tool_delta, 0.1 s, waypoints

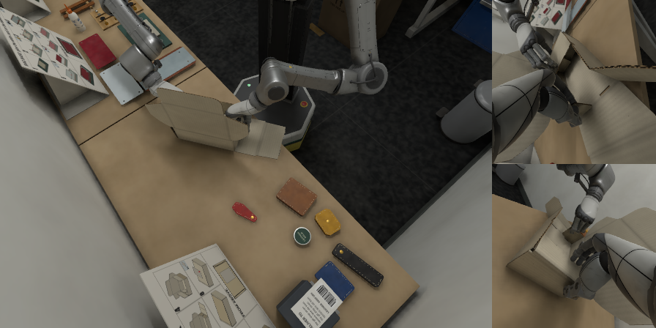R -265 782 528, 6 93 -37, 92 -19 -35, 56, tips 13 14 134, 25 86 135, 6 86 135, -11 87 131. L -71 809 477, -10 90 -42, 97 0 -24, 0, tips 18 -43 121, 20 -56 123, 7 -49 68, -11 -47 60. Base. Camera 1654, -5 91 40, 100 5 0

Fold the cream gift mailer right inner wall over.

R504500509514494495497t501502500i500500501r500501500 L501500503500501500501t500481492i504519486m500501500r500500500 B500500501
